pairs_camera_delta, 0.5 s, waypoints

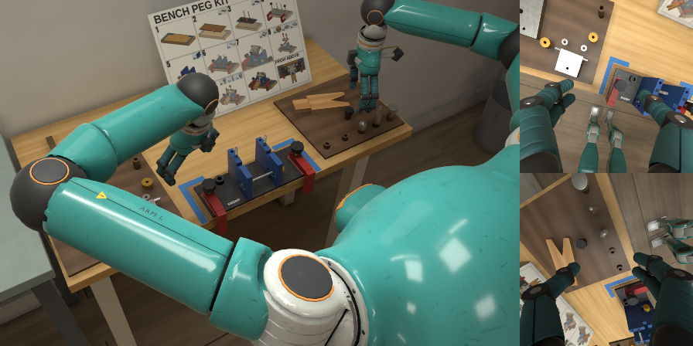R 243 -192 1226, -2 66 75, 17 75 -64, 76, tips 0 -47 146, 12 46 147, -12 46 147. L -147 -24 1023, -19 45 87, 69 -57 44, 92, tips 0 55 146, 12 -54 147, -12 -54 147. Base. Camera 934, 3 -66 -75

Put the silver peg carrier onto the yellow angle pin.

R: position x=+0 y=+0 z=+0 grip=+1 thumb thumb_x=+0 thumb_y=+0 thumb_z=+0 index index_x=+0 index_y=+0 index_z=+0 | L: position x=-100 y=+58 z=+19 rotation rx=-2.3 ry=-25.3 rz=-49.9 grip=+1 thumb thumb_x=+0 thumb_y=+0 thumb_z=+0 index index_x=+0 index_y=+0 index_z=+0 middle middle_x=+0 middle_y=+0 middle_z=+0 | base forward=+0 left=+0 turn_left=+0.0
